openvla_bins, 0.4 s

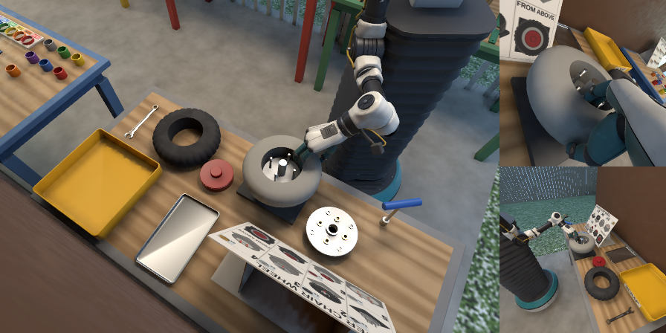R 178 -16 903, -16 53 83, -96 9 -25, 50, tips 15 15 124, 24 80 126, 7 80 126, -10 43 56, -22 42 51. Base. Camera 887, -1 -51 -86

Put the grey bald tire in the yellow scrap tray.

128 105 92 128 125 130 92 129 129 128 128 128 128 128 128 128 128 128 128 128 128 128 128 128 128
